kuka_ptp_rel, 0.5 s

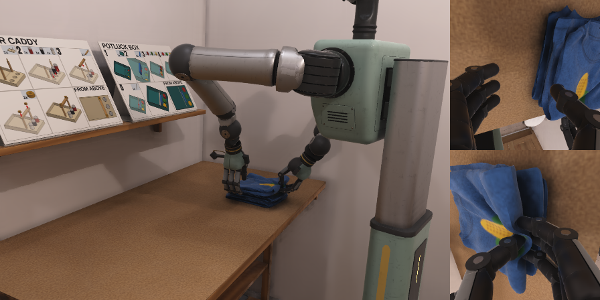R joints 75 49 -134 135 -6 -73 -70, 383 -170 866, 58 5 -81, -79 -21 -58, 2, tips 0 -8 146, 23 -1 145, 0 11 149, -23 -1 145. L joints 96 26 -124 110 -36 -6 -89, 463 14 904, 7 -37 -93, 19 -91 37, 64, tips 0 42 145, 23 -40 147, 0 -40 147, -23 -40 147. Torso joints 813. Base. Camera -416 1183 1363, 62 -76 -22, -77 -64 4

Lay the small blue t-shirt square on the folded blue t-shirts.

R: PTP_REL {A1 -8.50, A2 3.50, A3 12.53, A4 -0.15, A5 -10.16, A6 0.52, A7 1.05}
R: GRIP(0.0)
R: SET_thumb({thumb_x 0.0, thumb_y -4.8, thumb_z 1.9})
R: SET_index({index_x 0.0, index_y 3.7, index_z 0.6})
R: SET_middle({middle_x 0.0, middle_y 3.4, middle_z 1.4})
R: SET_ring({ring_x 0.0, ring_y 3.5, ring_z 1.5})
L: PTP_REL {A1 0.02, A2 0.01, A3 0.02, A4 0.15, A5 -0.04, A6 -0.11, A7 0.09}
L: GRIP(64.6)
